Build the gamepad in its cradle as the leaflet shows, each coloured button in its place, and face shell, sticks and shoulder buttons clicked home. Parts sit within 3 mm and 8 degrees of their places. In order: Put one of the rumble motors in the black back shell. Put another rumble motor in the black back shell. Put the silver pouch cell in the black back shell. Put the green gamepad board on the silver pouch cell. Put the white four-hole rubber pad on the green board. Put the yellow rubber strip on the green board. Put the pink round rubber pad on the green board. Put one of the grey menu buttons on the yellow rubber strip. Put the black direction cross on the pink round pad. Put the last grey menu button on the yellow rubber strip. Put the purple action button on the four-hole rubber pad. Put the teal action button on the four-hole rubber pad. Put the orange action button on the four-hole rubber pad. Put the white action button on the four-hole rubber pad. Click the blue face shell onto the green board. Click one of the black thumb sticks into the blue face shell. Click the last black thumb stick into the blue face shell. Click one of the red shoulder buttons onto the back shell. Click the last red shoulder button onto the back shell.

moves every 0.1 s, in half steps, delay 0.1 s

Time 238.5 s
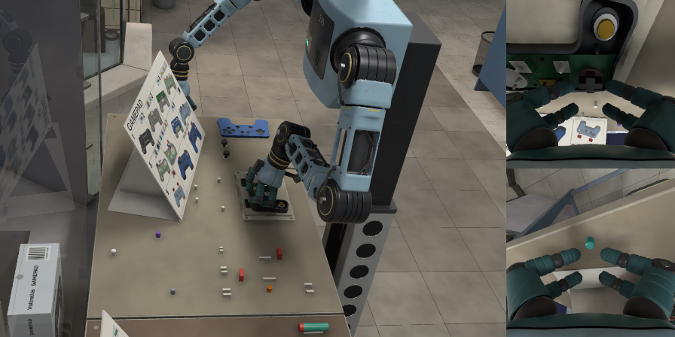C536 R466762671494597476597501478022t519481609i519519609m481519609r481481609e521656705 L529759575466594496511499401034t519525609i519475610m481476609r481524609e568698504

L502476498
L502476498
L500482496500502500500
L493490487500504498500
L483496474500508498500
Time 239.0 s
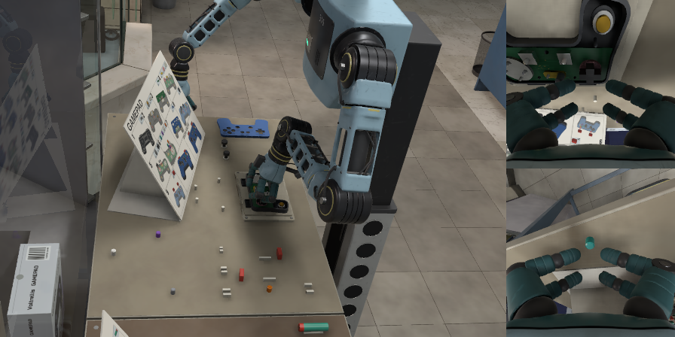C536 R466762671494597476597501478022t519481609i519519609m481519609r481481609e521656705 L529755575466594496511500401034t519525609i519475610m481475610r481525609e568698503

L468498448500516496500
L452500426501524494500t500495500i500504500m500504500r500495500
L440500407501530492500
L431502396499534490500t500495500i500504500m500504500r500495500
L428500389499536490500t500499499i500502499m500502499r500499499
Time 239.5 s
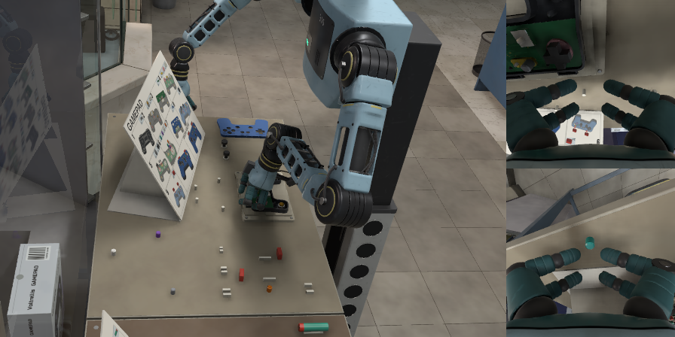C536 R466762671494597476597501478022t519481609i519519609m481519609r481481609e521656705 L521755564469595500498499400028t519521609i519477610m481478610r481522609e565692493

L425500385499536490500t500497499i500505498m500505498r500496498
L425500385499536490500t500499499i500502499m500502499r500498499
L425498383497536492500t500497499i500504498m500504498r500496498
L425498383497536492500t500500501i500501501m500500501r500500501
L427498381497538492500r500501501
